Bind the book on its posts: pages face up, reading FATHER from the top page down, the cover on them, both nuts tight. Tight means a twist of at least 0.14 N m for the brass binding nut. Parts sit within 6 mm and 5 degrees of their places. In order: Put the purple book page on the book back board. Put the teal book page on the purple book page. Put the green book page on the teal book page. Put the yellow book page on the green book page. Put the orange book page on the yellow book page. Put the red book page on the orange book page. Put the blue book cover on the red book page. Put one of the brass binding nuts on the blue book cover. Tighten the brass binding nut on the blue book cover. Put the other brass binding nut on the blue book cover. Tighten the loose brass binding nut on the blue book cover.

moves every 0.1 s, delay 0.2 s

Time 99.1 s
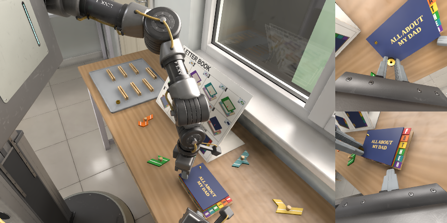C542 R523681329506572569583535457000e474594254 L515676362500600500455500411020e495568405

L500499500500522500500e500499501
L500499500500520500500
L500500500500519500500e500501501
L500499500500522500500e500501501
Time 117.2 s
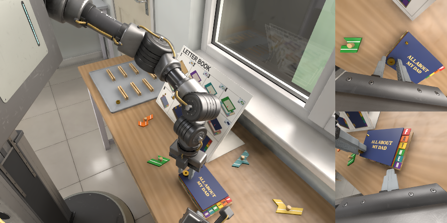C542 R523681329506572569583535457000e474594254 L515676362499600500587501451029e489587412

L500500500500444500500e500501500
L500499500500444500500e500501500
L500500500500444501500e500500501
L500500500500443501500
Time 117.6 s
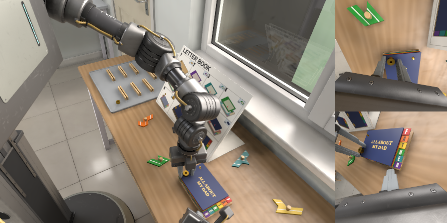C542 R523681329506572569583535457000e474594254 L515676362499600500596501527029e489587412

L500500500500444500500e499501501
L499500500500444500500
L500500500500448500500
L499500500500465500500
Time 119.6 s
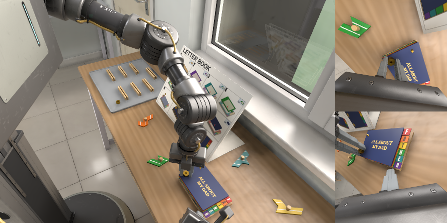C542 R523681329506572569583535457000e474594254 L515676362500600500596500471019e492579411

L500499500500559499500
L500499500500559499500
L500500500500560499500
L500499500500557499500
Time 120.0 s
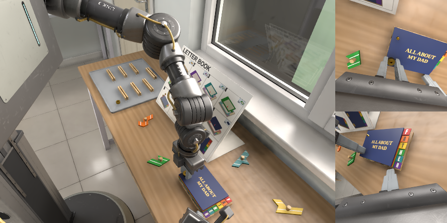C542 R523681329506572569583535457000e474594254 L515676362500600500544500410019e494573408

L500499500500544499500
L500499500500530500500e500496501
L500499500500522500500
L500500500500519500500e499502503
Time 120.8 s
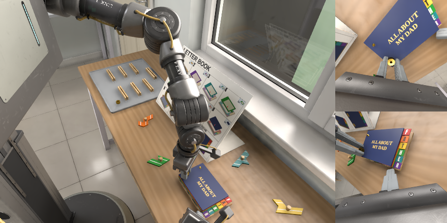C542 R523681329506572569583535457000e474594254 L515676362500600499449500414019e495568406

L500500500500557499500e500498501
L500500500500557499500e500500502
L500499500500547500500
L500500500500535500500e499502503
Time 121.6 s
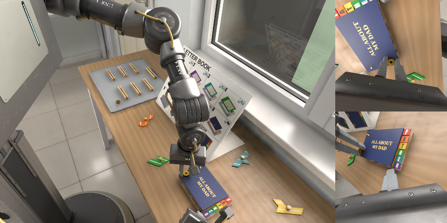C542 R523681329506572569583535457000e474594254 L515676362500600499401500514019e495568406

L499499500500526500500e500501502
L499499500500526500500
L500500500500527499500
L500499500500525499500
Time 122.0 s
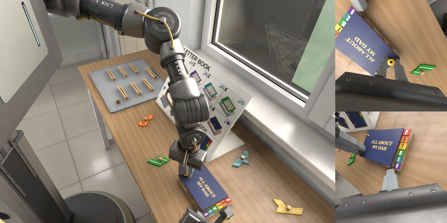C542 R523681329506572569583535457000e474594254 L515676362500600499413500549019e495568406

L500499500500516499500
hold
hold
hold
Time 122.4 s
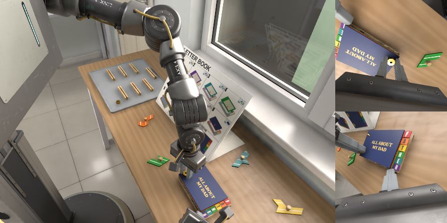C542 R523681329506572569583535457000e474594254 L515676362500600499430501571019e495566405

hold
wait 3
L500499500499478500515
L500499500499455500510
L501499501500442500500
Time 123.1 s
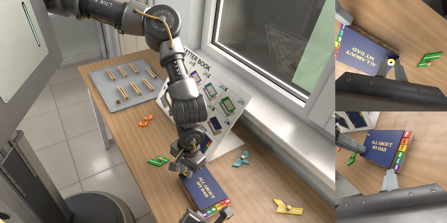C542 R523681329506572569583535457000e474594254 L515676362500600499428501570019e495566405

L500499501500441500500
L500500500500441500500
L500500500500442501500
L500500500500441501500
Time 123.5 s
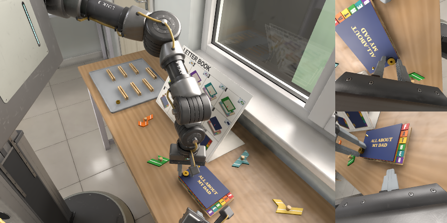C542 R523681329506572569583535457000e474594254 L515676362501600499400501498029e495571408

L500500500500441500500
L499501500500441500500
L500500501500442500500
L500500501500442501500
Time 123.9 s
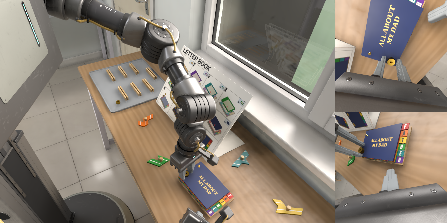C542 R523681329506572569583535457000e474594254 L515676362501600499433500425029e493578411

L500500500500442501500
L500500500500441500500
L500500499500441500500
L499500500500441500500e496507499
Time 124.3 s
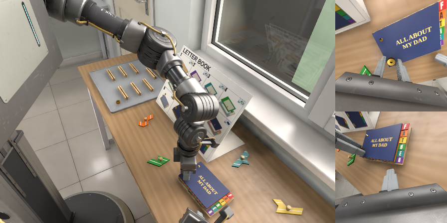C542 R523681329506572569583535457000e474594254 L515676362500600499509499400029e491583412

L499500500500442501500
L500500500500442501500e499501499
L500500500500441501500e501499499
L500499500500441500500e502499498
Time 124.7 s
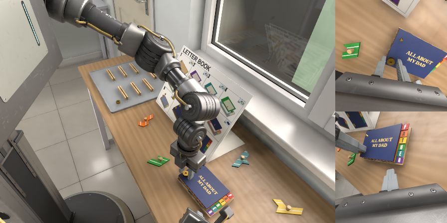C542 R523681329506572569583535457000e474594255 L515676362500600499585500447029e489587412

L500500500500441500500e500500500
L500500500500441500500e500499500
L500500500500441501500
L500499500500441501500e500501500
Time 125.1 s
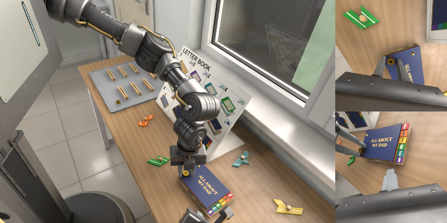C542 R523681329506572569583535457000e474594254 L515676362500600500599500517029e489587412

L499500500500441501500e500500501
L500500500500441500500e501499502
L500500500500445500500e500499501
L500500501500463500500
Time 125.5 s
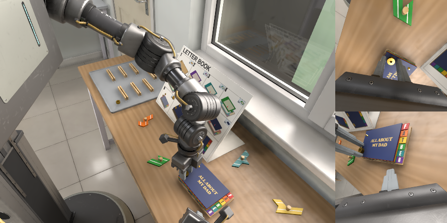C542 R523681329506572569583535457000e474594254 L515676362499600499555501584029e489587412

L500499500
hold
hold
L500500500500513500480
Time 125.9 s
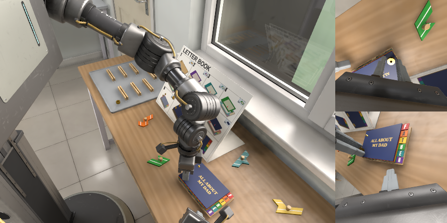C542 R523681329506572569583535457000e474594254 L515676362500600499515501599029e489587412

L500500500500526500500
L500500500500533500500
L499500500500534500500
L499500500500534500500
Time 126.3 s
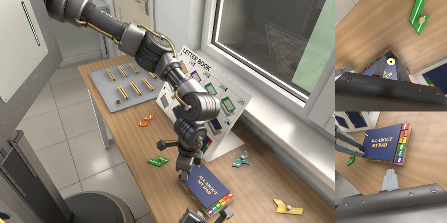C542 R523681329506572569583535457000e474594254 L515676362500600499537501593022e489587412

L500500500500532500500
L500500500500525500500
L500500500500517500500e503493500
L499500500499512500500
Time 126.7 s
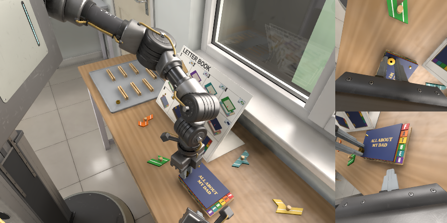C542 R523681329506572569583535457000e474594254 L515676362499600499574501567020e490584412

L500500500500495500500
hold
hold
hold
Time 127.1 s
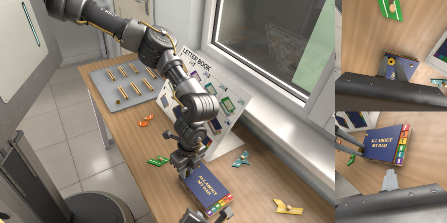C542 R523681329506572569583535457000e474594254 L515676362499600499578501563020e491583412

hold
L500500500500511500500
L500500500500522500500
L500500500500528500500
L500500500500528500500
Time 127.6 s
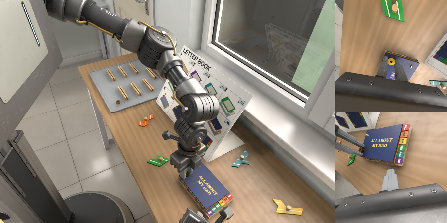C542 R523681329506572569583535457000e474594254 L515676362499600499579501561019e491583411

L500500500500528500500
L500500500500529500516
L500500500499530500500
L499500501499528500500
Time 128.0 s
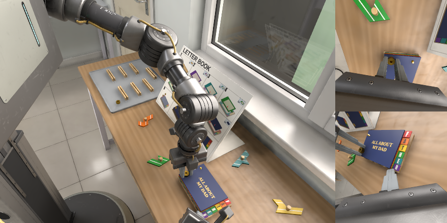C542 R523681329506572569583535457000e474594254 L515676362499600500596501527020e492580410

L500500501500519500500
hold
hold
hold
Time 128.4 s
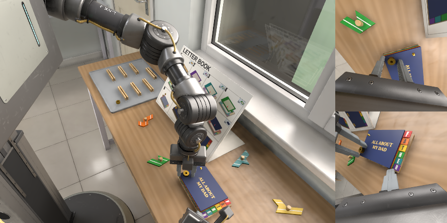C542 R523681329506572569583535457000e474594254 L515676362499600499600501491036e493578410

hold
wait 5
L499496501
L498491503
L492485511
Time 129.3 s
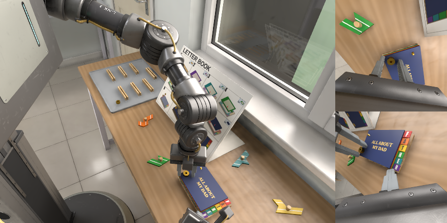C542 R523681329506572569583535457000e474594254 L515675362499600500600501490036e493578410

L484481522500500500503
L474481537500499500500
L466485549e504488559
L460490556500499500495e500488562
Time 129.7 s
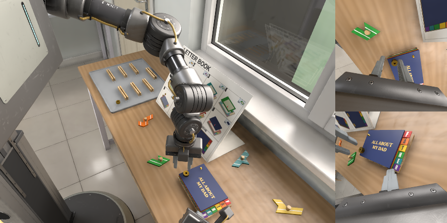C542 R523681329506572569583535457000e474594254 L511669367500600500600500490039e494576418

L457494558500498500500e494493563
L457497558e488500561
L457498558500499501500e484500558
L458499558500499501500
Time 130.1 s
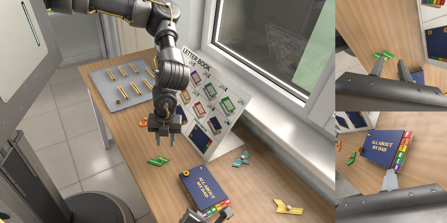C542 R523681329506572569583535457000e474594254 L495665390501600500600499493034e494572442

L457499558500498501500
L458500558
L458501558500498501500
L458502557
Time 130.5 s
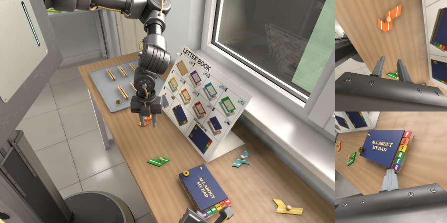C542 R523681329506572569583535457000e474594254 L478665413500600499600500495034e486572466

L458502556500499500500
L457503558501499500500
L458505558501498500500
L460507556
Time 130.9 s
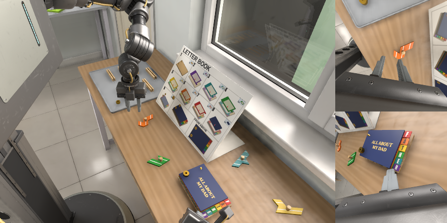C542 R523681329506572569583535457000e474594254 L461665436500600499600500496034e469572490

L462508552500499500500
L467509544500499500500
L475510534
L485508522
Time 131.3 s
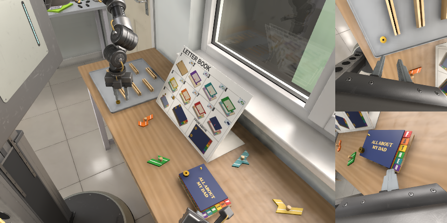C542 R523681329506572569583535457000e474594254 L445668458500600500600500499034e441568510

L493505511
L498503504
hold
hold
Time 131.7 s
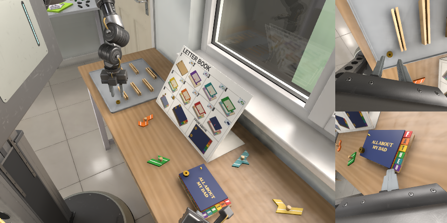C542 R523681329506572569583535457000e474594254 L439671466500600500600500499034e427563516

hold
L499504500
L499510500
L498516501
L498519501
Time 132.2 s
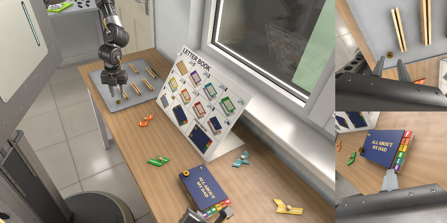C542 R523681329506572569583535457000e474594254 L439673466500600500600500499034e427564516

L499518501
L500516500
L500511500
L500507500
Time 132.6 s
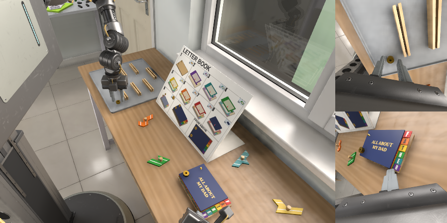C542 R523681329506572569583535457000e474594254 L439680467500600500600500499034e428567515

hold
hold
hold
L500500500500500500476
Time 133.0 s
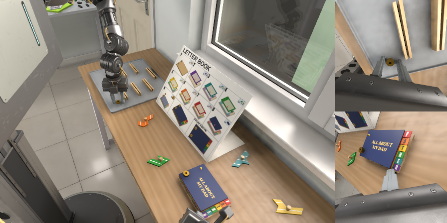C542 R523681329506572569583535457000e474594254 L439682466500600500600500499034e429569514

hold
hold
hold
L500498499
L500494499
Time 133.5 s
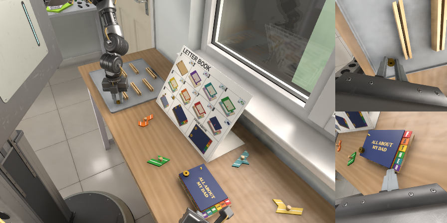C542 R523681329506572569583535457000e474594254 L439682467500600500600500499020e429569514

L502488498500498500500
L508478491500493500500
L517470482500487500500e518493497
L527468470500480500500e538499488
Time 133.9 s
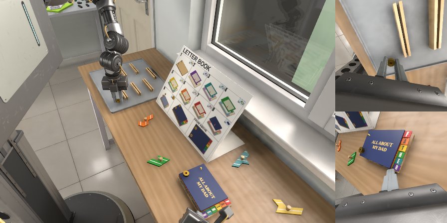C542 R523681329506572569583535457000e474594254 L440678465500600500600500503020e429567514

L536472461500475501500
L542479455500473501500
L545484452501472501500
L545489451501473500500
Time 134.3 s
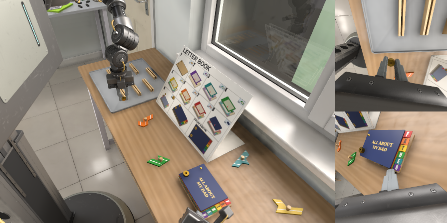C542 R523681329506572569583535457000e474594254 L451667453501600499596500529020e441568510

L545491451501473500500
L545493451500472500500e553498449
L546494450500472500500e550491447
L545495451500473500500e544488447
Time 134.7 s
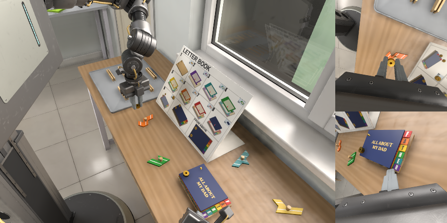C542 R523681329506572569583535457000e474594254 L469663434500600500578500563020e467571492

L545496451500473500500e536492449
L546497450500472500500e529497450
L546499450500472499500e523502450
L545500451500473499500e519502450
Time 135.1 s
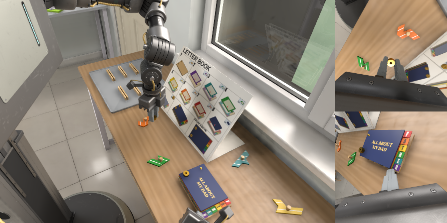C542 R523681329506572569583535457000e474594254 L487661414500600501548500588020e485567471

L544501451499473499500e516503449
L545501451499473499500
L545503451500473499500
L544506452500474500500
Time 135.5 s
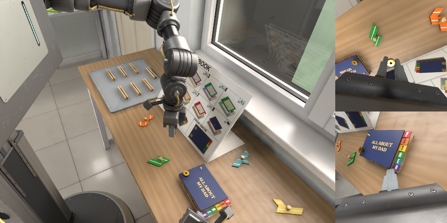C542 R523681329506572569583535457000e474593254 L506661394500600500511500599020e494568450

L541508455500477499500
L533509465500483499500
L524509475500490499500
L514507486
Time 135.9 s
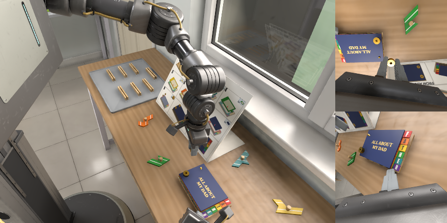C542 R523681329506572569583535457000e474594254 L523664375499600500477499597020e496570426

L507505493500499499500
hold
L501501501
hold
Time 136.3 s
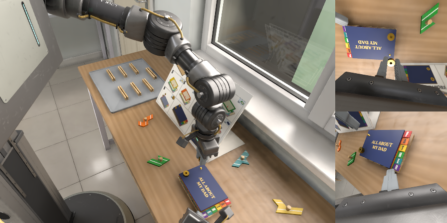C542 R523681329506572569583535457000e474594254 L528666369500600500471500596020e495572413

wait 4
L500505499
L500511498
L499516498
L499518498
